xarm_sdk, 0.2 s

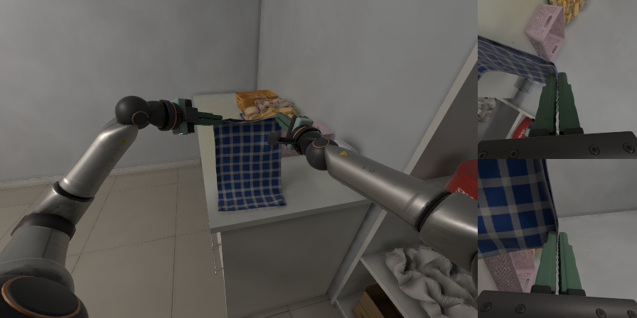R 666 246 1017, 71 70 -2, 15 -13 98, 3. L 542 386 1020, 92 -21 -33, 39 36 85, 3. Head 32 33. Camera 116 47 1237, 71 45 -54, 53 -85 0
right.set_servo_cartesian([666.4, 245.9, 1016.8, 91.2, -11.5, 134.6])
right.set_gripper_position(30)
left.set_servo_cartesian([541.6, 385.6, 1020.2, 111.4, 24.3, 86.1])
left.set_gripper_position(30)
head.move(32.1, 32.9)

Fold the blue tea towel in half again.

right.set_servo_cartesian([674.8, 253.1, 990.9, 92.1, -11.2, 134.4])
right.set_gripper_position(56)
left.set_servo_cartesian([549.1, 394.2, 994.5, 110.2, 23.4, 86.6])
left.set_gripper_position(56)
head.move(32.0, 32.9)
